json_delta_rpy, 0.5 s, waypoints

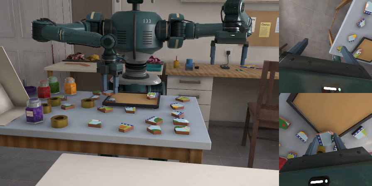R 353 -94 63, 0 0 -100, 52 85 0, 51. L 397 391 202, 0 0 -100, 0 -100 0, 110. Base. Camera 1405 65 343, -96 -3 -27, -3 100 2

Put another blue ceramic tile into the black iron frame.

{"right": {"position": {"x": -32.1, "y": 18.2, "z": -10.8}, "rotation": {"roll": -0.1, "pitch": 0.0, "yaw": 26.0}, "grip": 0.41}, "left": {"position": {"x": -0.1, "y": -0.8, "z": 0.2}}, "base": {"forward": -0.3, "left": 0.0, "turn_left": 0.0}}
